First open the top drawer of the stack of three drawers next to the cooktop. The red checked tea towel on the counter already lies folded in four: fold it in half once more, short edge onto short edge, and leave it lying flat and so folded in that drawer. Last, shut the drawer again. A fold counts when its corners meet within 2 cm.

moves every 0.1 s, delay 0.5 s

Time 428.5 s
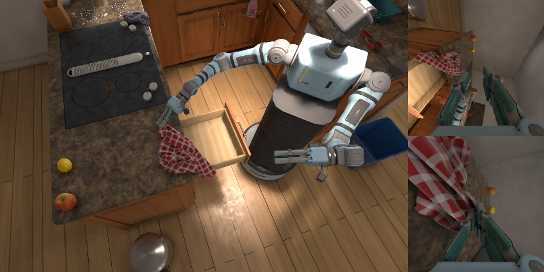C564 R446744386437533430463408489002e524725469 L566687319403524505476404487030e641720349

hold
hold
hold
hold
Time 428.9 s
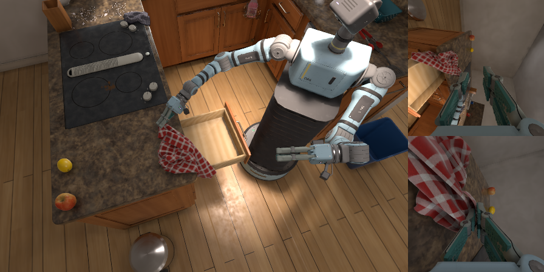C564 R446744386437533430463408489002e525722468 L566681318403524505476404487030e641713349

R494497510500502500500
R487496520500505501500
R485496525501506501500
R485498526501506501500
R486498525501506501500
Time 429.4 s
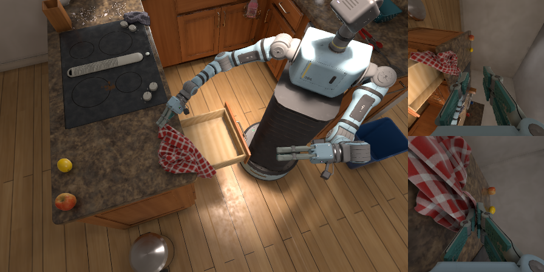C564 R446744386437534430463408489002e526721467 L566680318403524505476404487030e641712349

R485498524501507501500
R485497524501507500500
R485497523501506500500
R485497523501506501500
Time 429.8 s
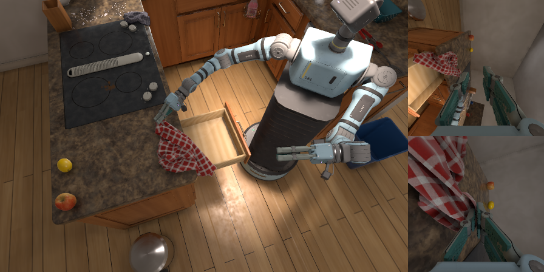C564 R442743393433534434463408491002e525718471 L566680318403523505476404487030e641712349

R486497521501506501500
R492498513
R497499505
hold
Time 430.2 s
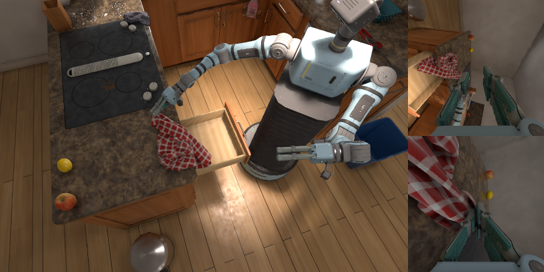C564 R436742403427534440463407493002e524714475 L566680318403523505476404487030e641712349

hold
hold
hold
hold
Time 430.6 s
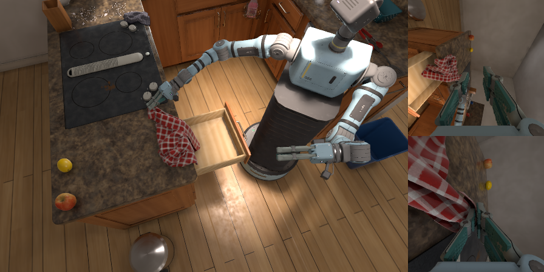C564 R431741411423534445463407495002e523711477 L566680319403523505476404487030e641712349

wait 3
R497489498498501502500
R494479495497502503500
R493475494497502504500
R493474494497502505500
R493474493496502505500
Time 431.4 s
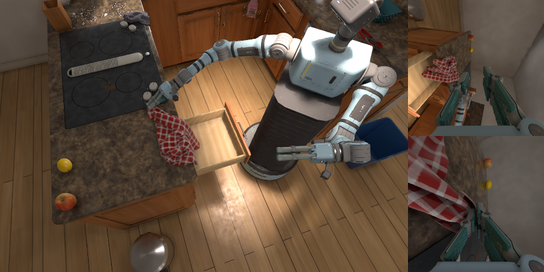C564 R430742411423534446463407495002e523711476 L566680318403523505476404487030e641712349

R492474493496502504500
R493475494496502504500
R494474494496502505500
R495475493496502505500
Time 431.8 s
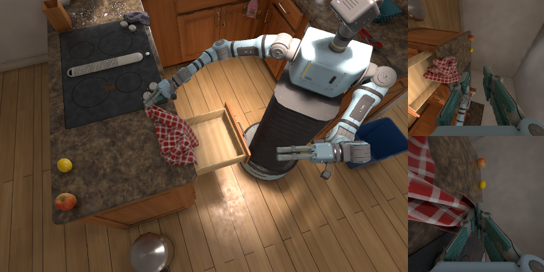C564 R428734409421529446466406499002e522710476 L566680318403523505476404487030e641712349

R495475493496502505500
R497475492496502504500
R498474492496501504500
R499474492497500503500
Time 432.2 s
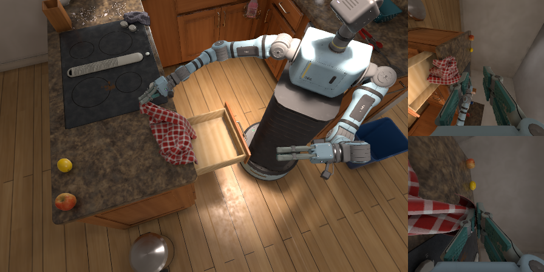C564 R425723407418522447472404505002e521709473 L566680318403523505476404487030e641712349

R500474491497500503500
R501474492497500503500
R501474492497499503500
R501475492497499502500
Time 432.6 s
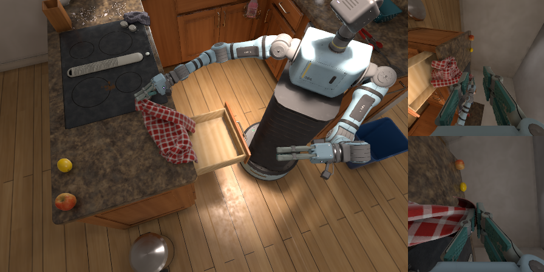C564 R424712403415514449477403511002e520709470 L566680318403523505476404487030e641712349

R502475491497499502500
R503476491498499503500
R503474491498499503500
R503474491497500502500
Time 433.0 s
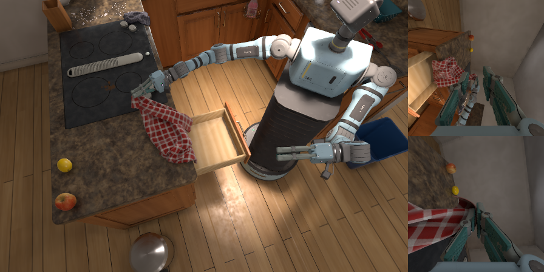C564 R424701400415509448481403514002e519707467 L566680318403523505476404487030e641712349

R504475491497500502500
R504475491497499503500
R503476492497499503500
R502484495
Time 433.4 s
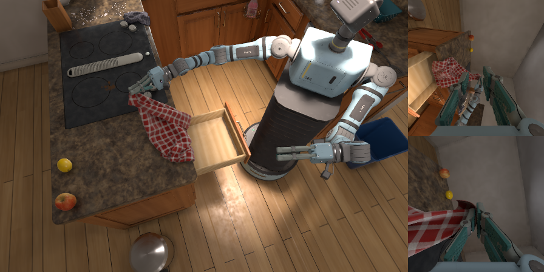C564 R424691396416505447483403517002e518706463 L566680318403523505476404487030e641712349

hold
hold
hold
hold
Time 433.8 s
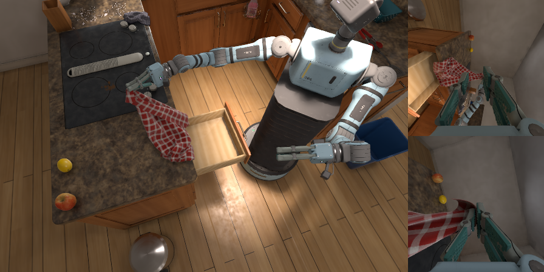C564 R426680392416501446486403521002e517705458 L566680318403523505476404487030e641712349

hold
hold
hold
hold
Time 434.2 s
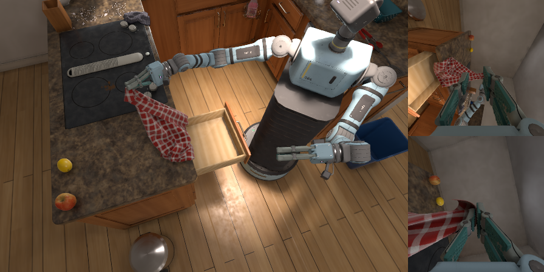C564 R426678391416499446487403522002e517705456 L566680318403523505476404487030e641712349

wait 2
R494493497499503501500
R488488494498506503500
R486489493498508503500
R488496495499508503500
R493506499500505502500
R497516502501503501500
R499522504501502499500
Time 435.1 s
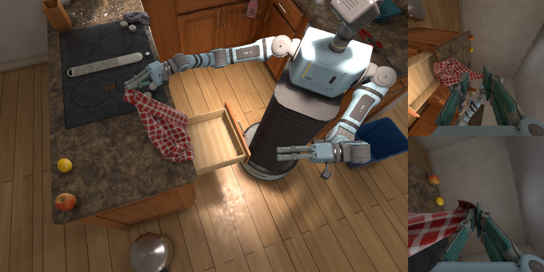C564 R425677391415499447487403522002e516705454 L566680319403523505476404487030e641712349

R499523503502501498500
R500522502502501499500
R500522502502501499500
R500523502502501499500
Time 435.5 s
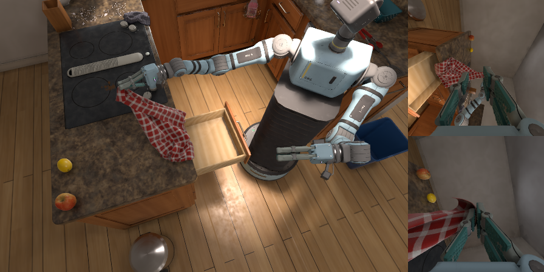C564 R420676389411495455493403524002e517704445 L566680318403523505476404487030e641712349

R500523502502501498500
R501523502502500497500
R501522502503500497500
R502522501504499497500
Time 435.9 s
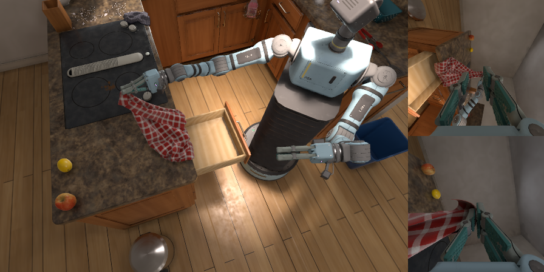C564 R419685391410497456492403523002e518708447 L566680319403523505476404487030e641712349

R502522500504499496500
R502522501504498496500
R503522501504498496500
R503522502504499496500
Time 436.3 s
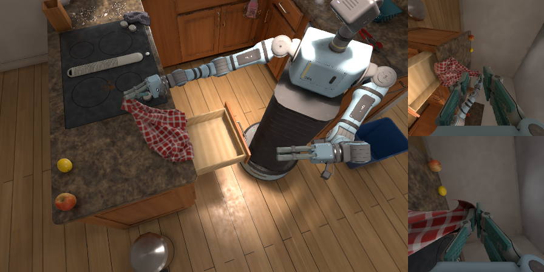C564 R419695391410501457490403520002e519711449 L566680318403523505476404487030e641712349

R502521501503499497500
R501513501502499498500
hold
hold
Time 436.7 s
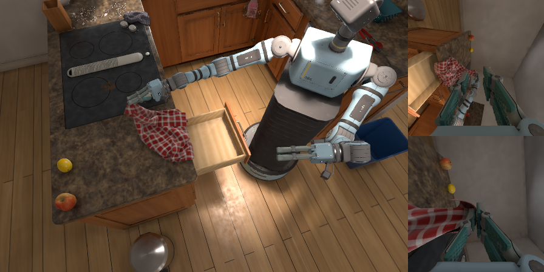C564 R420706392411508456484402514002e520714451 L566680318403523505476404487030e641712349

hold
hold
hold
hold
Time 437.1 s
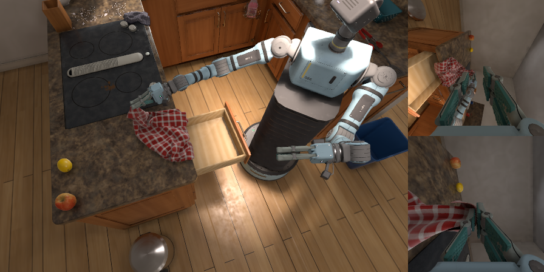C564 R421713392412513455481402510002e521715452 L566680318403523505476404487030e641712349

R500500500
Re501498499 L500498500e500497500
Re501496499 L501495500e500494500
R501500500e502494499 L501491500e500491500
R501501500e502492499 L501488500e500488500
Re503490498 L500485501e500484500
Re503488497 L500483501e500482500
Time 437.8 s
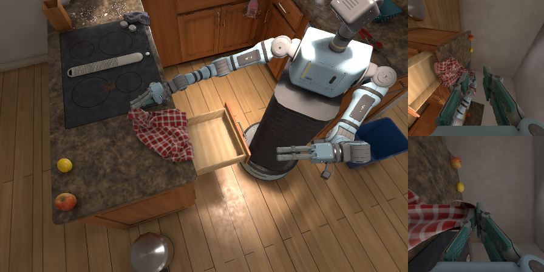C564 R421713392412513455480402510002e520715452 L566680318403523505476404487030e641712349

Re503487496 L500481500e500481500
Re504485496 L501479500e500478500
Re504484495 L501479500e500478500
Re504484494 L501479500e500479500
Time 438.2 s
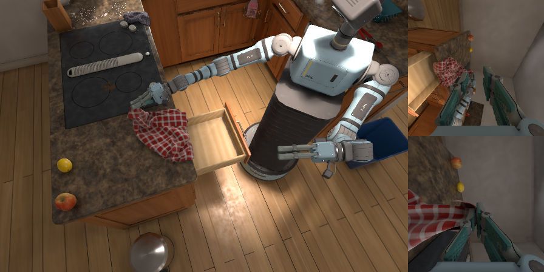C564 R421713392412513455481402510002e521713452 L566677318403523505476404487030e641708349

Re503485493 L500481500e500480500
R500500500e503485493 L500482500e500481500
Re502487494 L500484500e500483500
Re502489495 L501486500e500486500
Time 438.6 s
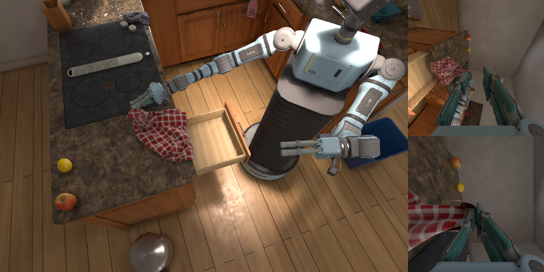C564 R421713392412513455481402510002e522707450 L566668318403524505476404487030e641700349

R501499500e501491496 L501489500e500489500
Re501493497 L500493500e500492500
L500496500
hold
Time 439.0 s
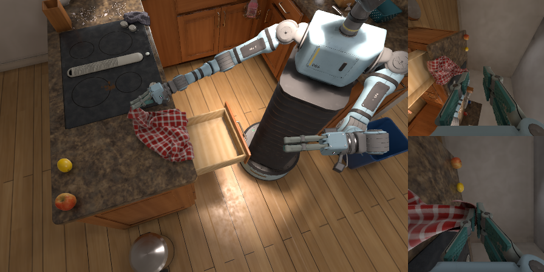C564 R421713392412513455481402510002e524701448 L566660318403524505476404487030e641691349

hold
hold
hold
hold
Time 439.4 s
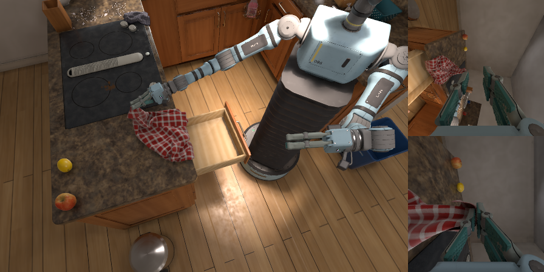C564 R421713392412513455481402510002e525696446 L566655318403524505476404487030e641687349

R511504504503498497500
R522508508505496494500
R529511510506495492500
R532512510506494491500
R532513510507494491500
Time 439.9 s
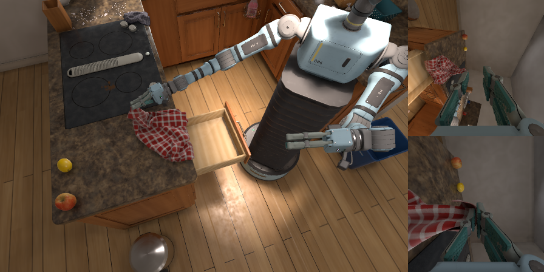C564 R421713392412513455480402510002e525696446 L566655318403523505476404487030e641687349

R531514509507494491500
R530514508507494491500
R528514508506494493500
R526516508506494494500
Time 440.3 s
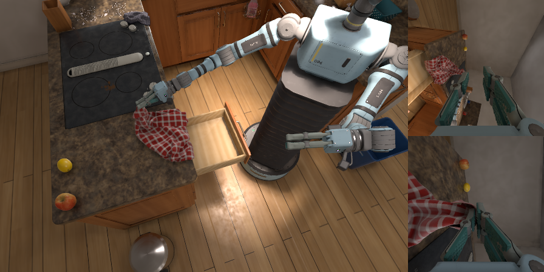C564 R428716395414522453474404503002e526699457 L566655318403523505476404487030e641686349

R524518508506494494500
R524518508506494494500
R525518508506494494500
R524517507506495494500
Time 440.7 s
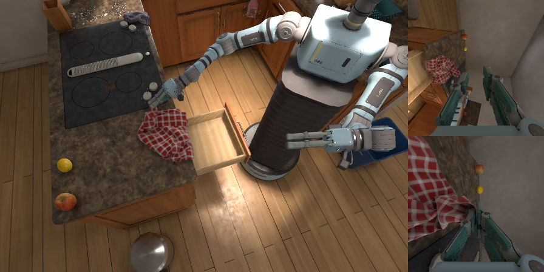C564 R440721399421536450463407492002e526695472 L566655318403523505476404487030e641686349

R523517507506495494500
R522518508506495494500
R521518508506495495500
R518516506505495497500
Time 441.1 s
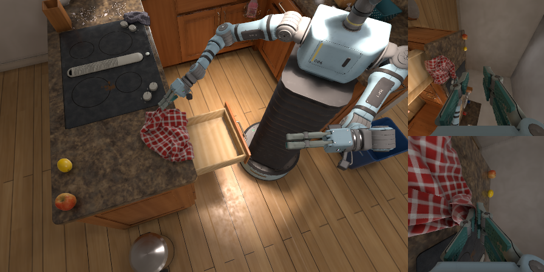C564 R451728402428546447457411481002e526688480 L566655318403523505476404487030e641686349

R514514504503496498500
R511514504502497498500
R511514504502497499500
R511513503502498499500
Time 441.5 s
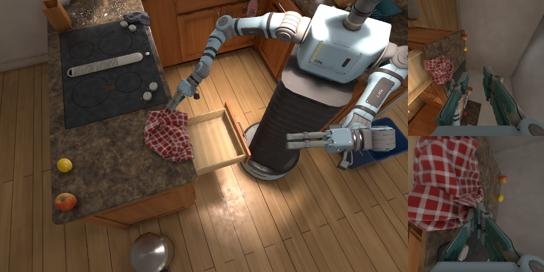C564 R460736405435555447453416471002e526683485 L566655318403523505476404487030e641686349

R511513503502498499500
R507508502502498500500
R503503501
hold
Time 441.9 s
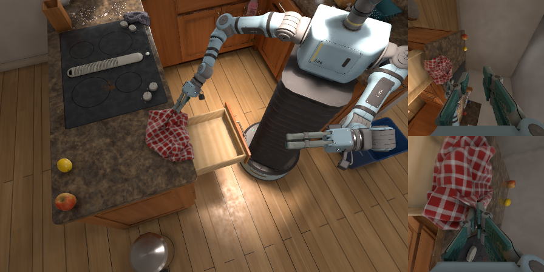C564 R466742408440559446452420465002e527683487 L566655318403523505476404487030e641686349

hold
hold
hold
hold
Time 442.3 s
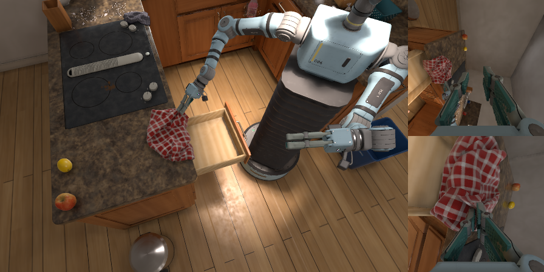C564 R470747409442561446453421461002e529686488 L566655318403523505476404487030e641686349

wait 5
R502503501
R503507503
R503509504
R503509504
hold
hold
hold
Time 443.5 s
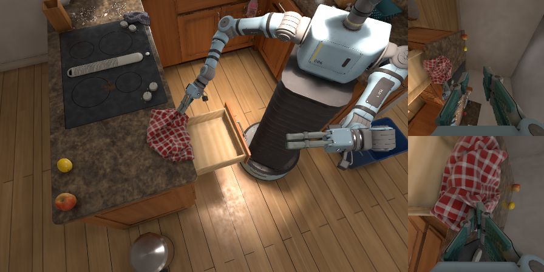C564 R471748409442561446453421461002e530687488 L566655318403523505476404487030e641686349

R500500500500500500526
hold
hold
hold
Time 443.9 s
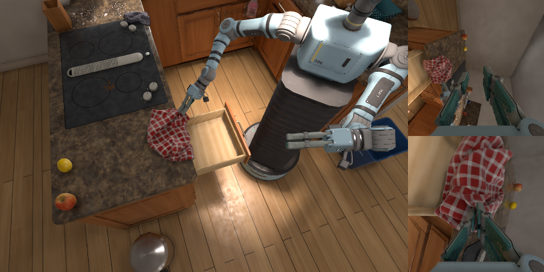C564 R472751410442561446453421461002e531690488 L566655318403523505476404487030e641686349

hold
hold
R504500502502500497500
R508501504505500495500
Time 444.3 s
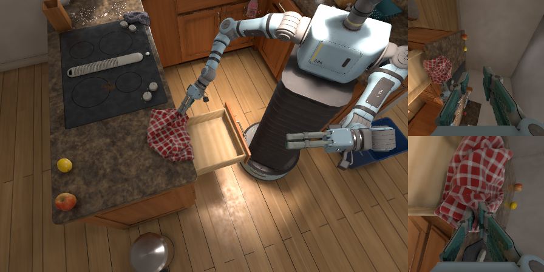C564 R471751410442561446453421461018e531690488 L566655318403523505476404487030e641686349

R510502505506500494500
R510502505506500494500
R510502506506500493500
R510502506506500493500
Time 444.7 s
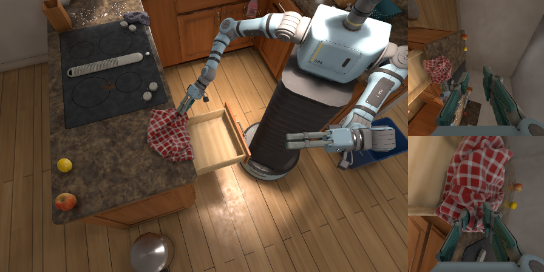C564 R472751410442561446453421461028e531690488 L566655318403523505476404487030e641686349

R510502505506500493500
R509502505505500494500
R506501503503500496500
hold
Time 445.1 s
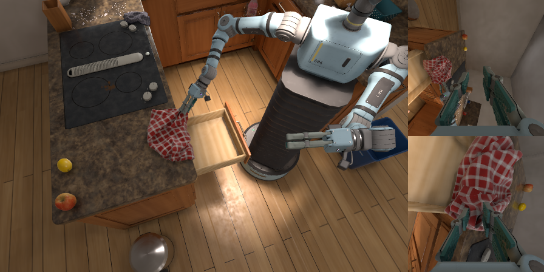C564 R476752413449571452446430454028e528683488 L566655318403523505476404487030e641686349

hold
R511499501504497503500
R521498500507494507500
R521499499508492509500
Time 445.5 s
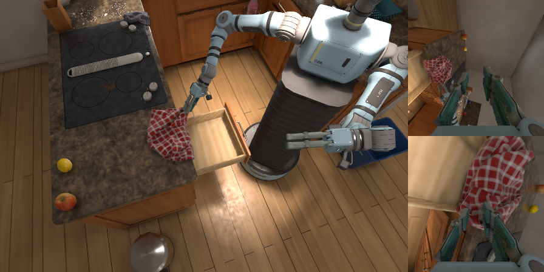C564 R479753415454578457441437450028e527680488 L566655318403523505476404487030e641686349

R515501499510490510500
R509502499511489510500
R504502499511488510500
R502502499511488510500
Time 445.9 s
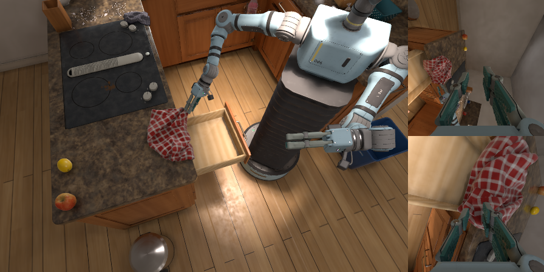C564 R482753415453578459444438445028e526679488 L566655318403524505476404487030e641686349

R502501500511489510500
R503501499511489510500
R504500499511489510500
R503501499511489510500
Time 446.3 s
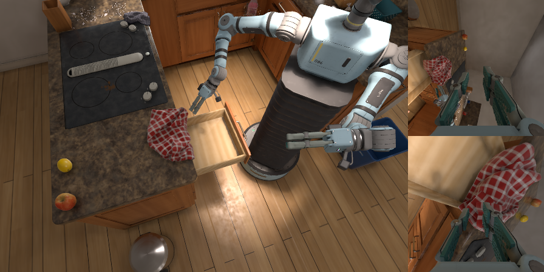C564 R488754414447577463465441427028e530686490 L566655318403523505476404487030e641686349

R502501499511489511500
R502502499511489510500
R503502499511489510500
R503501499511489510500
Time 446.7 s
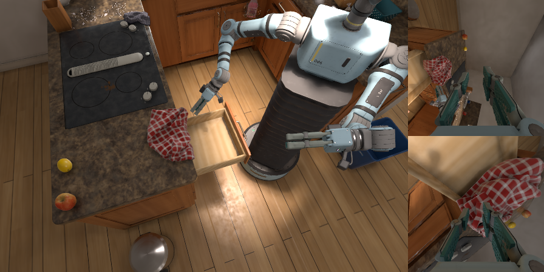C564 R489754414443575466483449416028e533692490 L566655318403523505476404487030e641686349

R503501499511489510500
R502502499511489510500
R502503499511489510500
R503502499511489510500
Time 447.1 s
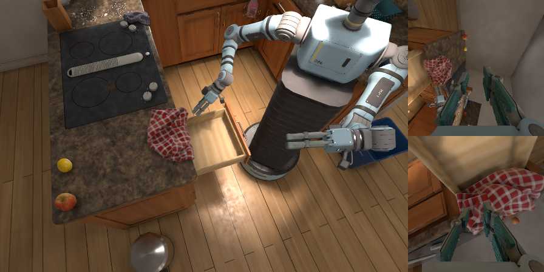C564 R490755414437571468505463407028e538699489 L566655318403523505476404487030e641686349

R503502499511489510500
R503502499511489510500
R503502499511489510500
R502502499511489510500
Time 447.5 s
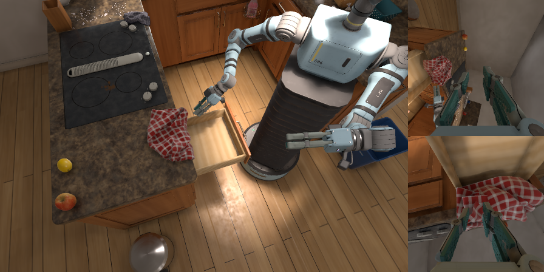C564 R490756414432567469525481405028e543704488 L566655318403523505476404487030e641686349

R502502499511489510500
R502502499510489510500
R502502499511489510500
R502502498511489510500
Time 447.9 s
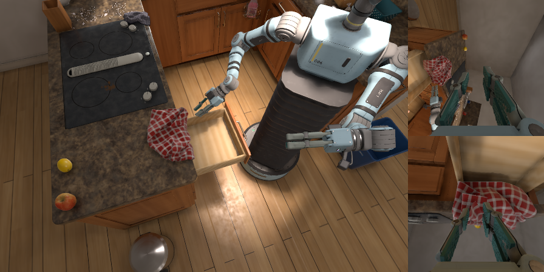C564 R491756413428561468542501409028e548709488 L566655318403523505476404487030e641686349

R502502498511489510500
R501502499511489510500
R502502499511489510500
R502503498511489510500
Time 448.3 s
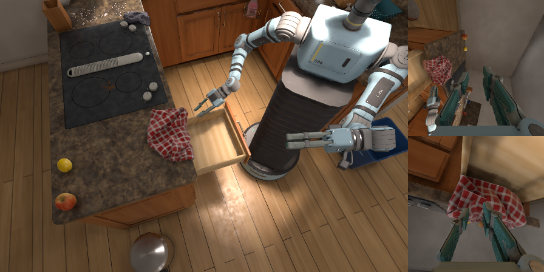C564 R492757413424555465555525421028e554712488 L566655318403523505476404487030e641686349

R501504498511490510500
R501505497511492511500
R500508497511494513500
R499509496511495514500
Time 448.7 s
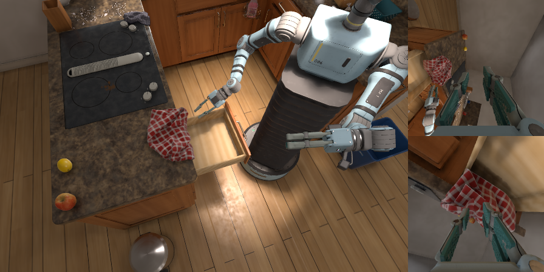C564 R492758412423551462561544434028e556714489 L566655318403523505476404487030e641686349

R499510495511495514500
R498510495511495514500
R498509496511495514500
R498510497511495514500
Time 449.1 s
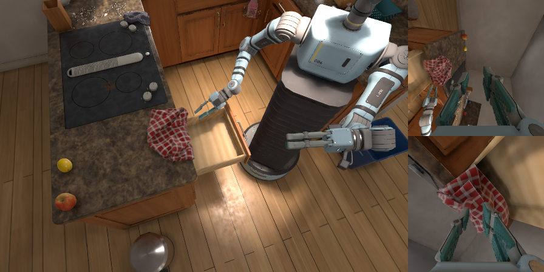C564 R493760411420544459560563452028e560716488 L566655319403523505476404487030e641686349

R497510496511495514500
R497511496511495513500
R497510495512495513500
R497510495512495514500
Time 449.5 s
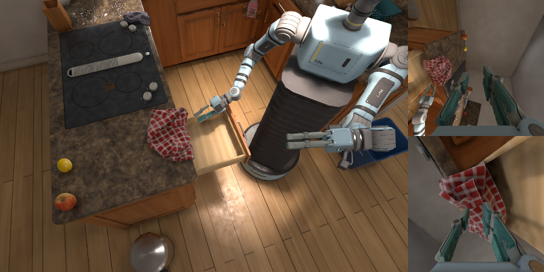C564 R492764409415534459548582468028e566722482 L566655318403523505476404487030e641686349

R497510495511496513500
R498510496510496512500
R499508497508496510500
R500505498505497505500
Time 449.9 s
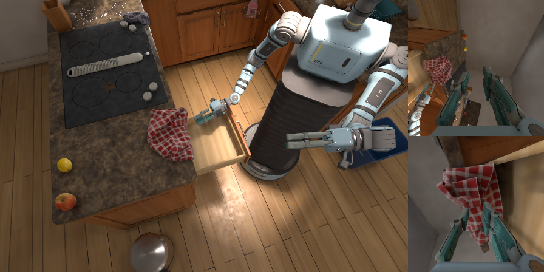C564 R490769407412523457531594486028e569725476 L566655318403523505476404487030e641686349

hold
hold
hold
R500499502504498503494
